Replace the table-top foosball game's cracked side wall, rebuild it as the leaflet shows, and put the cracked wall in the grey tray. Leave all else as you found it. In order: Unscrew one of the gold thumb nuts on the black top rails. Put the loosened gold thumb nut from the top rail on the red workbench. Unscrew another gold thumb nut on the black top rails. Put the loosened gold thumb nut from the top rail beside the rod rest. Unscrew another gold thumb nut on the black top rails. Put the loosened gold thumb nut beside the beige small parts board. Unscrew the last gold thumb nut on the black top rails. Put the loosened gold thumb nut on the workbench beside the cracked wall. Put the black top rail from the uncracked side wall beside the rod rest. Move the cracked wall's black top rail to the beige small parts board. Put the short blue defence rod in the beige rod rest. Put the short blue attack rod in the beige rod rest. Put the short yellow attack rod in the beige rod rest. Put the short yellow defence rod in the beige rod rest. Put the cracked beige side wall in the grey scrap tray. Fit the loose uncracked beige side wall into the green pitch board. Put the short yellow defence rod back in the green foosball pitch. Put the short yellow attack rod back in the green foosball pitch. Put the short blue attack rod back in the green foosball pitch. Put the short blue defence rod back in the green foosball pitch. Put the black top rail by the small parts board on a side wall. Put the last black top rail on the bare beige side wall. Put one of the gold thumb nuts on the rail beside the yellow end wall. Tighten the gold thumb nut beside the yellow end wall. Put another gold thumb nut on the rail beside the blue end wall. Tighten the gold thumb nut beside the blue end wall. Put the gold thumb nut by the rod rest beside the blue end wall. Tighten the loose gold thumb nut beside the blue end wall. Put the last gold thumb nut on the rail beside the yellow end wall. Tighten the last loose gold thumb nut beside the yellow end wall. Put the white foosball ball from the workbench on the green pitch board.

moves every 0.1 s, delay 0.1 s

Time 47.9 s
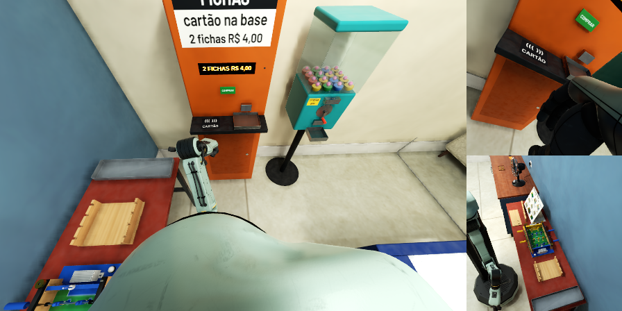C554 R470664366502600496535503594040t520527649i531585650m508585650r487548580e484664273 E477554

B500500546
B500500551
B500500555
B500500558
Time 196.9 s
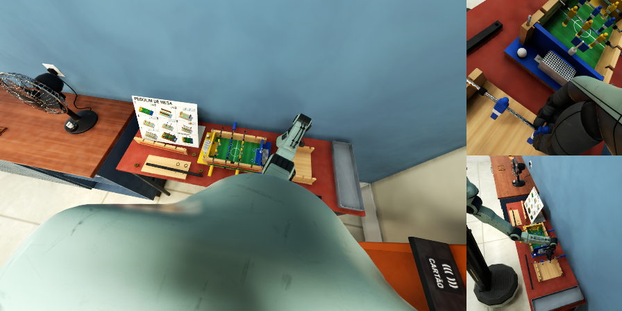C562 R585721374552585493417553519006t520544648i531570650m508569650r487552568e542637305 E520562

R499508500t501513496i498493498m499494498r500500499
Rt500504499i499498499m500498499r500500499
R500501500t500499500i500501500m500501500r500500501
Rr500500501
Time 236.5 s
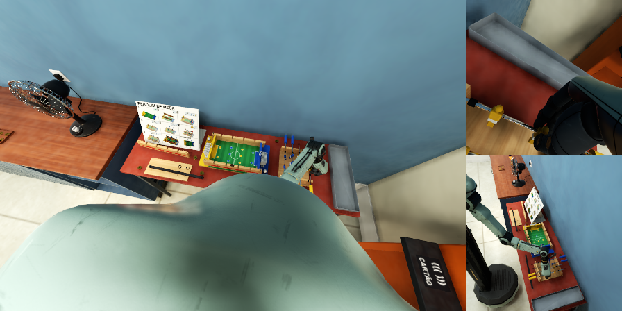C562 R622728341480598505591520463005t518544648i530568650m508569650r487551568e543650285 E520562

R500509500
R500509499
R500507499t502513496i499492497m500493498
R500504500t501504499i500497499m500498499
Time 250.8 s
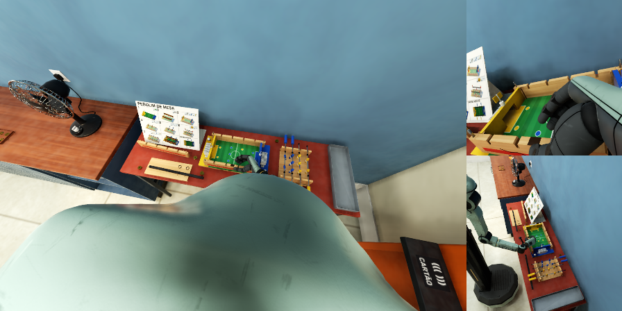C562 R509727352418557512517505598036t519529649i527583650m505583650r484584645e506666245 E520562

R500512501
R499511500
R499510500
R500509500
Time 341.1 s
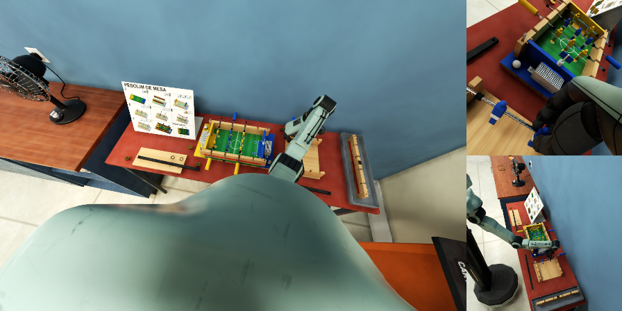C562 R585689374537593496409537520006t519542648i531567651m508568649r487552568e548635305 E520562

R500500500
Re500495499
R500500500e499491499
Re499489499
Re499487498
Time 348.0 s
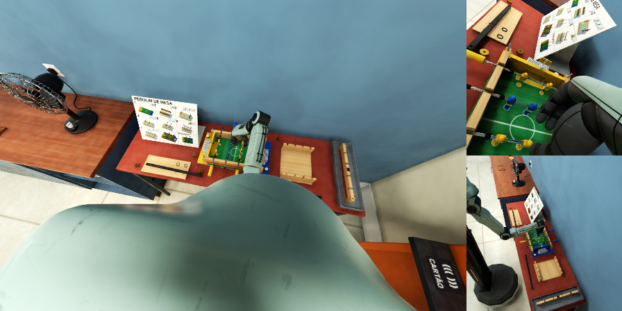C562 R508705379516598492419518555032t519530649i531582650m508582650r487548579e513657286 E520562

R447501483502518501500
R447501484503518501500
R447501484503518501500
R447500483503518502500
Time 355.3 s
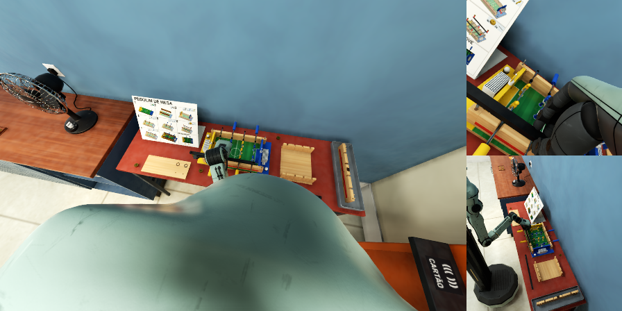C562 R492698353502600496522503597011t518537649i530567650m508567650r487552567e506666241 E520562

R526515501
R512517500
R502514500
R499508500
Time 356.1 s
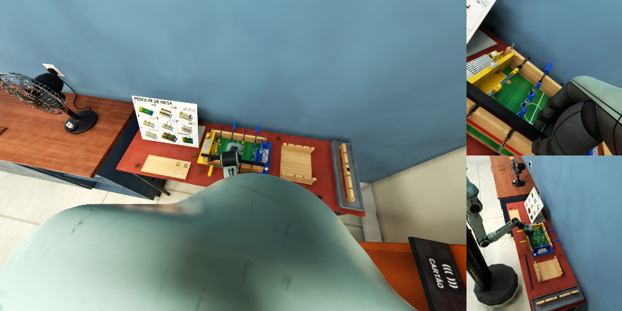C562 R501705354503600497523503597011t518537649i530567650m508567650r487552567e506666238 E520562

R500506500500501500500
hold
hold
hold
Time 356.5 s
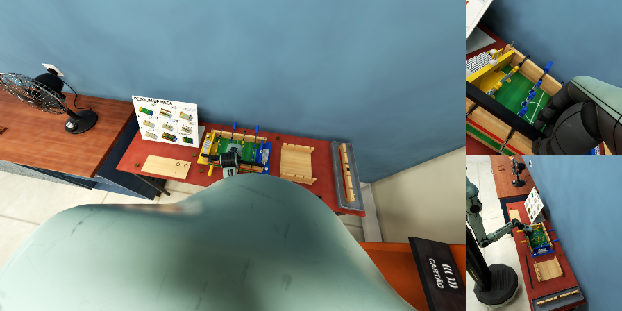C562 R501707354504600497524502597011t518537649i530567650m508567650r487552567e506666238 E520562

R500499500
Rt501512497i499493498m499493497
R500500500
R500503499
R500505499
R501505500
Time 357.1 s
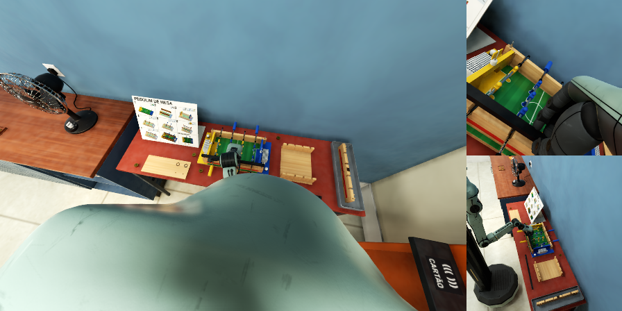C562 R501708354504600497524502597011t518537649i531567651m508567650r487552567e506666237 E520562

R501504500
R500504500
R500503500
hold
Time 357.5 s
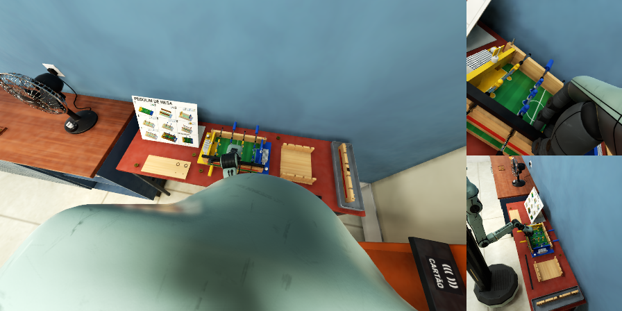C562 R502710354504600497524502597011t518537649i531567651m508567650r487552567e506666237 E520562

hold
R500500500
R499501500
R500502500
R500502500
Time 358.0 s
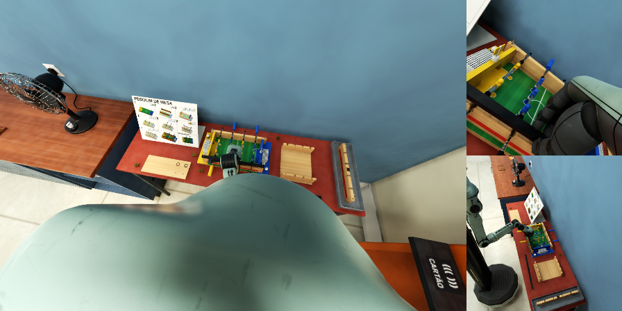C562 R501711354504600497524502597011t518537649i531567651m508567650r487552567e506666237 E520562

R500502500
R500502500
hold
hold
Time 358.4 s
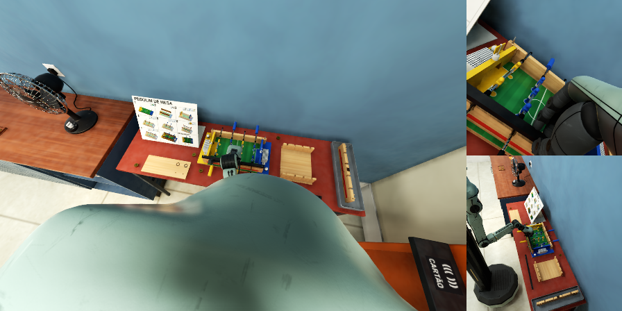C562 R501712354504600497524502597011t518537649i531567651m508567650r487552567e506666237 E520562

hold
R500503500500501501500
R500506500
R500506500
R500504500t500509498i499495498m500495497
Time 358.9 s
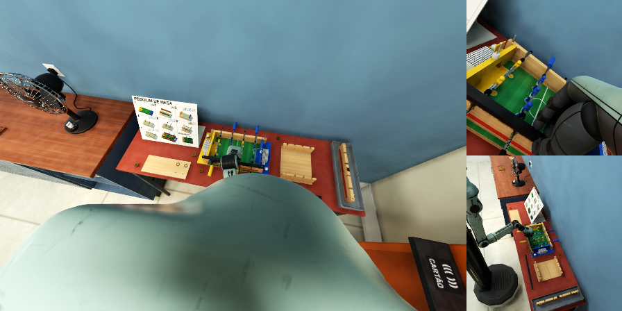C562 R501714354503600497525503597011t518537649i531567651m508567650r487552567e506666237 E520562

Rt500503499i500498499m500498499
Rt501500500i500501500m500501500
Rt500499500
Ri500501500m500501500
Rt500499500i500501500m500501500
Rt500497500i500504500m500504500
Rt501495499i500508500m500508500r500498503
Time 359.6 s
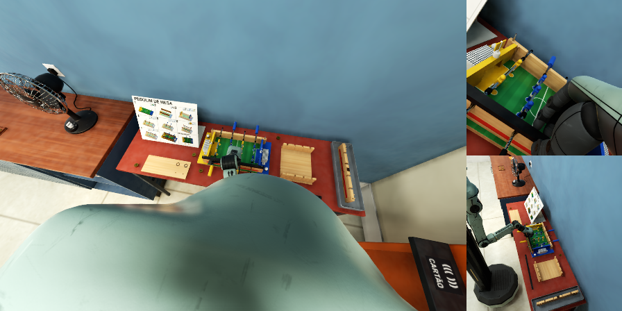C562 R501714354503600497525503597015t518534650i531568650m508569650r487552567e506666237 E520562

Rt501494499i500512500m500511500r500497507
Ri500511500m500510500r500497508
Rt501498500r500498508
Rt501501500r500499506 E499500
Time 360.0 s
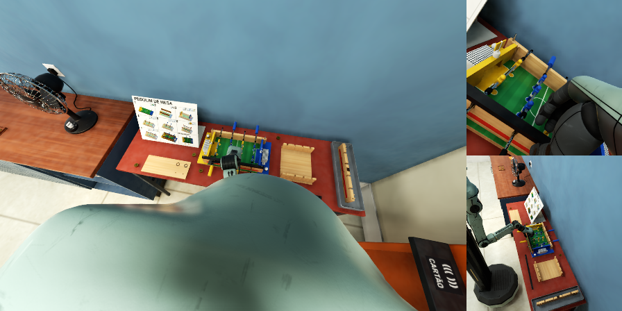C562 R501714354503600497525503597033t519528649i531581650m508581650r487549575e506666237 E520562

Rt501502500 E489500
E471500
E458500
E462500
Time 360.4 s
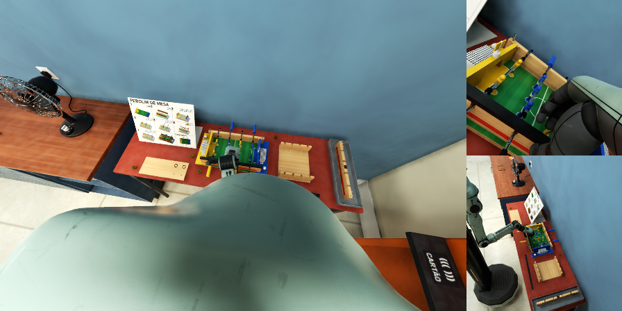C562 R493714354503600497518503598033t519530649i531582650m508582650r487548579e505666237 E516562

hold
hold
hold
hold
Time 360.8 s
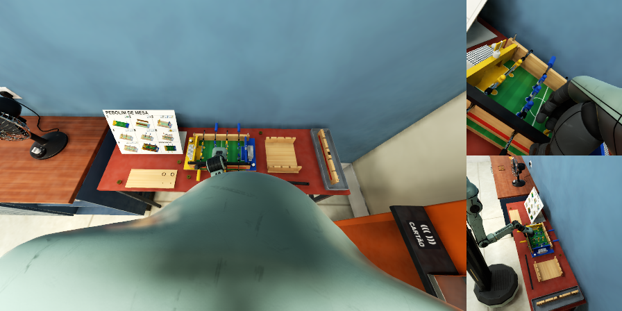C562 R480714352503600497507503600033t519530649i531582650m508582650r487548579e505666238 E510562

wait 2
R500499500
R500492500
R502483500
R512479500
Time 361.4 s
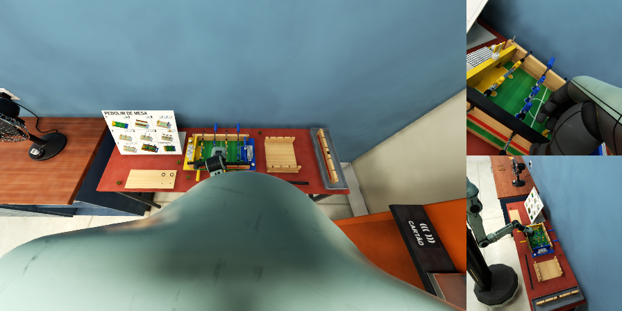C562 R480710352503600497507502600033t519530649i531582650m508582650r487548579e505666238 E510562

R524481501
R537488501
R547494501500501500500
R552498499
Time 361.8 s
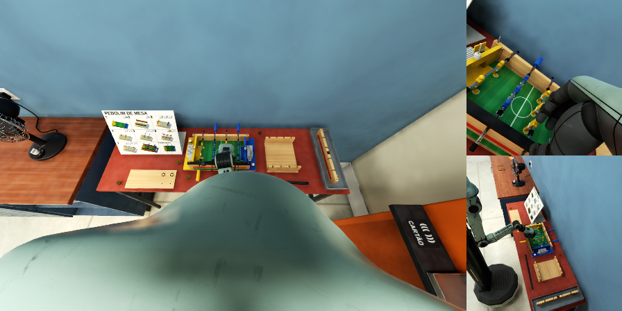C562 R496704353503600497507502600033t520530649i531582650m508582650r487548579e504666236 E510562

R553499496
R553500495500501499500
R553500495
R551501493499501499500
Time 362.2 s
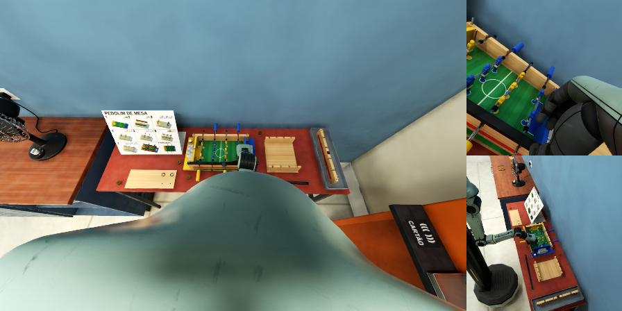C562 R519704351502600498508502600033t520530649i531582650m508582650r487548579e501666236 E510562

R550501490
R549500487500501499500
R549500483500502499500
R548500479
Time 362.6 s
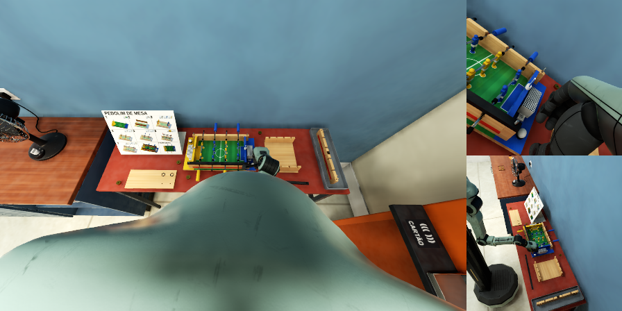C562 R541704345502600498510502599033t520530649i531582650m508582650r487548579e500666239 E510562

R547499477
R547500477499501499500
R546504476
R541514477499501500500
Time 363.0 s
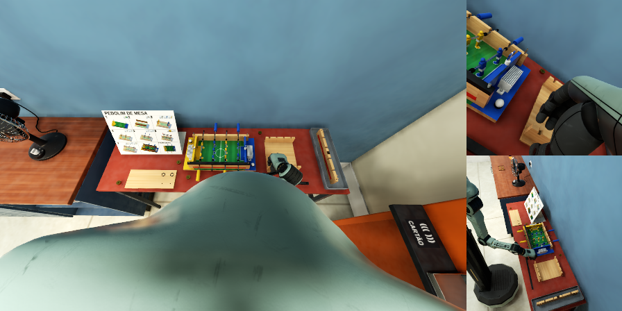C562 R560704336502600498511502599033t520530649i531582650m508582650r487548579e501666243 E510562

R534525479
R520537487
R507543495
R500537499
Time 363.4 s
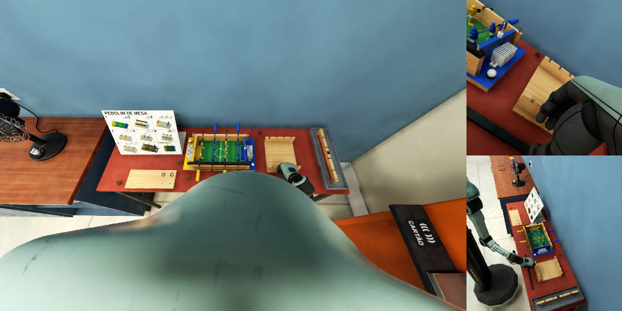C562 R572719329502600497511502599033t520530649i531582650m508582650r487548579e503666245 E510562

R499526500
R499513500
hold
hold
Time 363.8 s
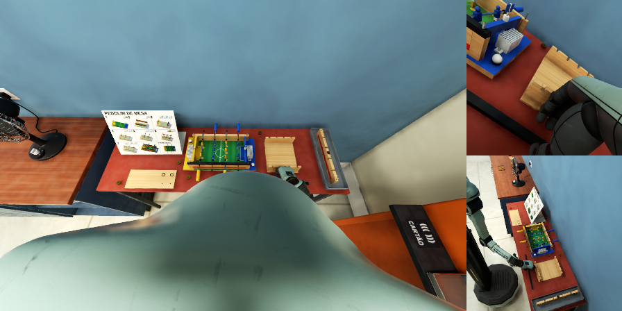C562 R572726328502600497511503599033t520530649i531582650m508582650r487548579e503666245 E510562

R500500500
R500501500
R501506501500499500500
R502511502500498500500
R501513502
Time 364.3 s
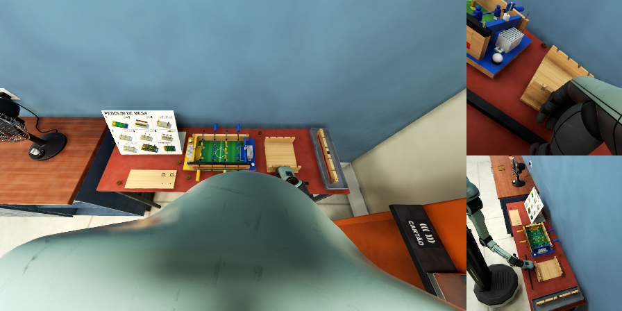C562 R572728329502600497510503599033t520530649i531582650m508582650r487548579e504666246 E510562

R500513502
R500511501
R501508500
R501505500
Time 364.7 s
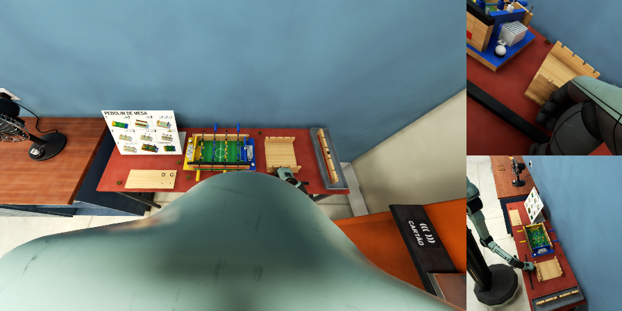C562 R573733330502600497510503600033t520530649i531582650m508582650r487548579e505666246 E510562

Rt499501500i500497500m500498500
Rt499504500i500494500m500495500
Rm500495500
Rt499505500i500493499m500495500
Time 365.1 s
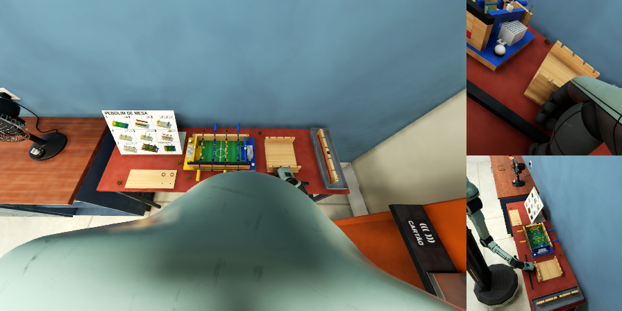C562 R573733330502600497510502599031t520530649i531580651m508579650r487548579e505666247 E510562

Rt499505500i499492499m500495500
Rt499505500i499493500m500495500
Rt499505500i500495500m500495500
Rt499505500i500495500m500495500
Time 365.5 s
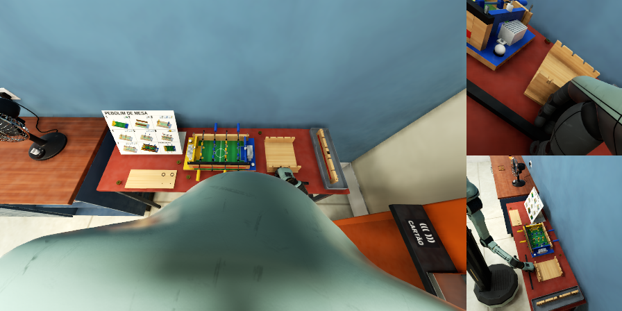C562 R573733330502600497510503599020t520534649i531572650m508573650r487548579e505666247 E510562

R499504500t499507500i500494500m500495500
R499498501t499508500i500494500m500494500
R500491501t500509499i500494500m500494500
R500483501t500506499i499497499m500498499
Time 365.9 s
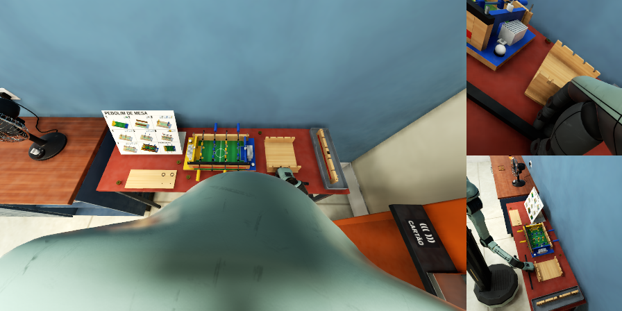C562 R573732330502600497510503599013t519536650i531567651m508568651r487548579e505666246 E510562

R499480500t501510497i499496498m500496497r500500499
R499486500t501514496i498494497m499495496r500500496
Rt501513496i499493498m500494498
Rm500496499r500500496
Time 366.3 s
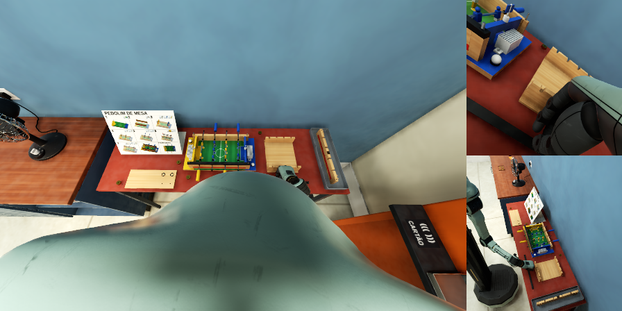C562 R573725330503600497510503599000t520547647i530562649m508564648r487548577e504666246 E510562

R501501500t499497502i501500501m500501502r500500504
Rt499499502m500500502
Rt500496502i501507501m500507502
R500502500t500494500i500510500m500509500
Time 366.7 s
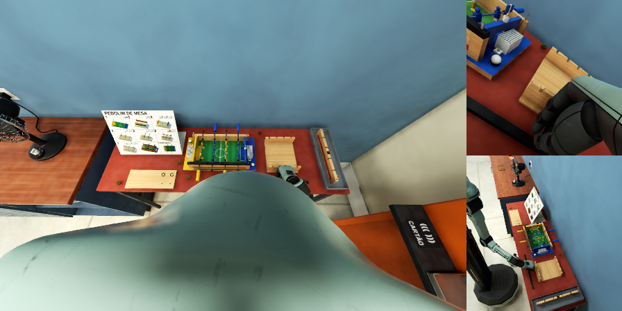C562 R573726330502600497510503599000t519546649i531562650m508563650r487548579e504666246 E510562

R500504500t500490500i500513500m500512500
Rt500489500i500513500m500512500
R500501500t500489500i500511500m500511500
Ri500507500
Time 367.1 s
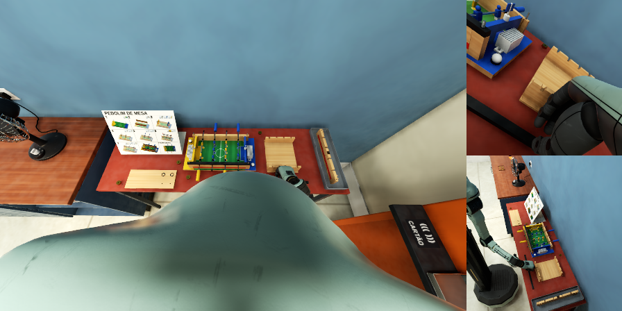C562 R573727330502600497510503599022t519536649i531577650m508577650r487548580e504666246 E510562

hold
hold
R500505499500498500500
R500510499500496500500
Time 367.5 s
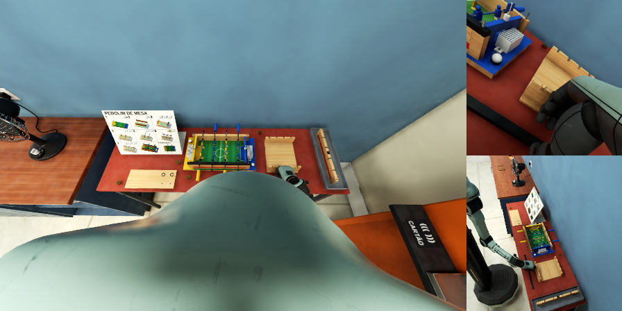C562 R573727330502600497509503600032t519531649i531581650m508582650r487548580e504666246 E510562

R500512499
R499513499500499500500
R499511499
R500508500
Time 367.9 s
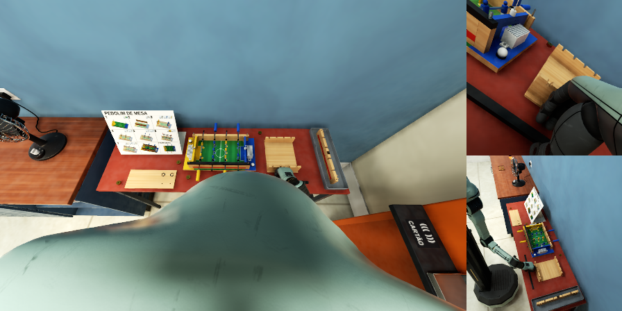C562 R572733329502600497506503600032t519531649i531582650m508582650r487548580e505666247 E510562

R500504500
hold
Rt500504500i500497500m500497500
Rt500505500i500495500m500495500
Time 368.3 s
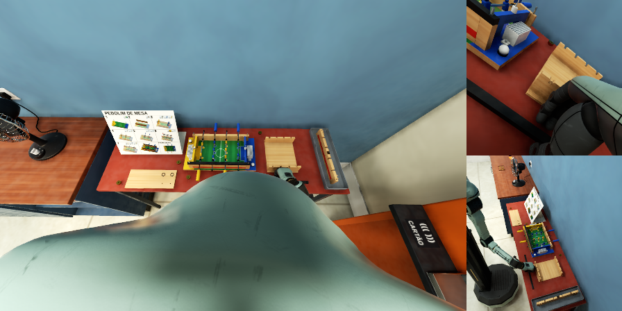C562 R573733330503600497506503600032t520530649i531581650m508582650r487548580e506666247 E510562

hold
Rt500506500i500495500m500495500
Ri500495500m500495500
Rt500506500i500495500m500495500
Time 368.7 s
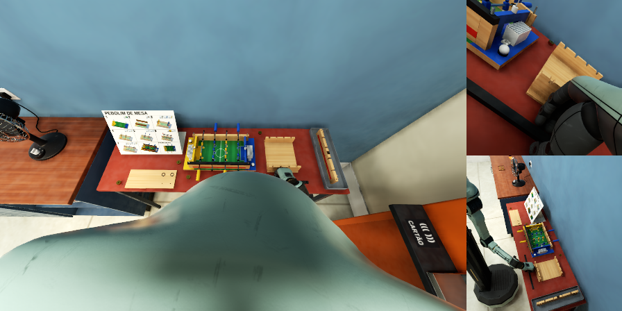C562 R573733329503600497506503600024t520532649i531575650m508575650r487548580e506666247 E510562

Rt499507499i500495500m500495500
Rt499508499i500495500m500495500
R499502501t499509499i500495500m500495500
R499495501i500494500m500495500
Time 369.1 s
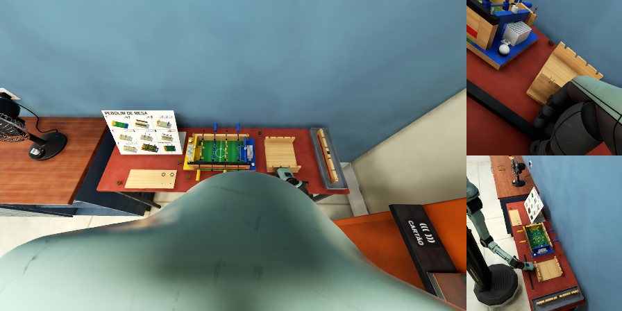C562 R573733329503600496506504600016t519534649i531569650m508570650r487548580e506666247 E510562

R499487501t500503500i500499500m500499500
R499481500t501505498i499497498m500497498r500500499
R499482499t502510497i498496498m500496497r500500497
R500490500t502513496i498495498m500495497r500500496
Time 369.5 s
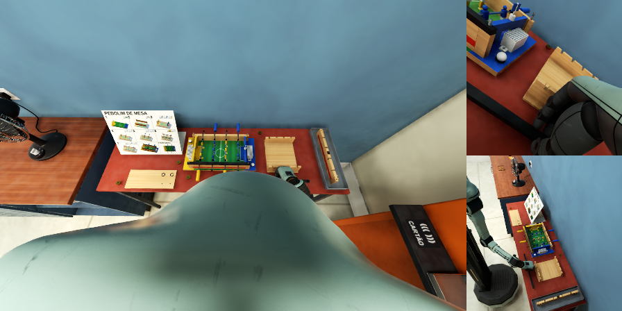C562 R572726329503600497506503600012t519537649i531568650m508568650r487548579e504666246 E510562

Rt501512497
Ri499494498r500500496
Rm499495498
R500496500r500500497
